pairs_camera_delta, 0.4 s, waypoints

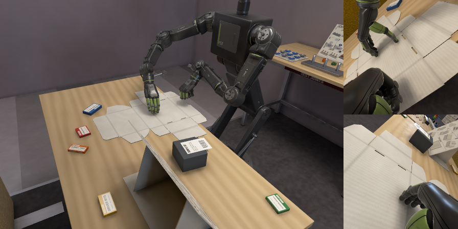R -100 -43 1396, -3 86 51, 34 49 -80, 80, tips 15 -1 124, 21 94 125, 4 94 125, -12 95 122, -28 96 106. L 82 -92 1481, 3 83 55, 86 -30 41, 7, tips 16 -15 107, 20 -31 83, 6 -44 74, -10 -40 67, -21 -39 60. Base. Camera 729, 3 -85 -53

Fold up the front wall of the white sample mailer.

R: position x=+1 y=+9 z=+6 rotation rx=+0.1 ry=+0.0 rz=+0.0 thumb thumb_x=+0 thumb_y=+0 thumb_z=+0 index index_x=+0 index_y=+0 index_z=+0 middle middle_x=+0 middle_y=+0 middle_z=+0 ring ring_x=+0 ring_y=+0 ring_z=+0 | L: position x=+1 y=+0 z=-1 grip=+1 thumb thumb_x=-1 thumb_y=+0 thumb_z=+0 index index_x=+0 index_y=+0 index_z=+0 middle middle_x=+0 middle_y=+0 middle_z=-1 ring ring_x=+0 ring_y=+0 ring_z=-1 little little_x=+0 little_y=+0 little_z=+0 | base forward=+0 left=+0 turn_left=+0.0
